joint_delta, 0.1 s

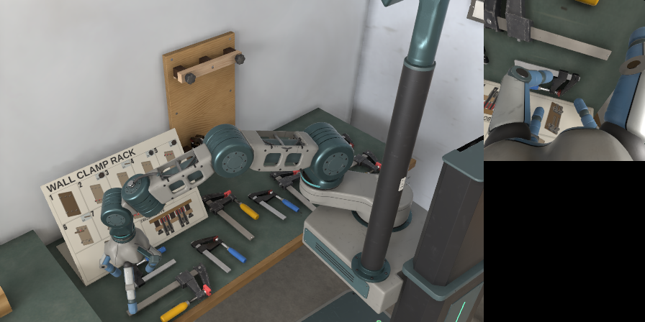R joints -41 -36 67 52 16 62 -3, 361 590 67, 12 -7 -99, 42 91 -1, 63, tips 0 -41 157, 125 0 136, 0 41 157, -78 0 160. Torso joints 556. Base. Camera -533 855 1119, 65 -45 -61, -57 -82 0

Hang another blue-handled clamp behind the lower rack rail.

R499497506503507489504499t500500500i500500501m500500500r493500498 B500500500
